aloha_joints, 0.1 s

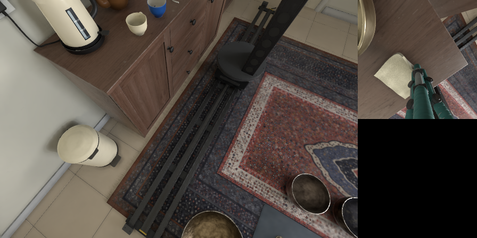R joints 23 13 38 120 -7 24 -44, 465 -254 836, 0 -1 -100, 4 -100 1, 5. Torso joints 755. Base. Camera -26 1148 1297, 19 -32 -93, -86 -52 0
[0.405, 0.228, 0.667, 2.102, -0.118, 0.426, -0.768, 0.04, 0.755, 0.000, 0.000, 0.000]

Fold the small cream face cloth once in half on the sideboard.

[0.361, 0.229, 0.601, 2.164, -0.116, 0.436, -0.715, 0.00, 0.755, 0.000, 0.000, 0.000]
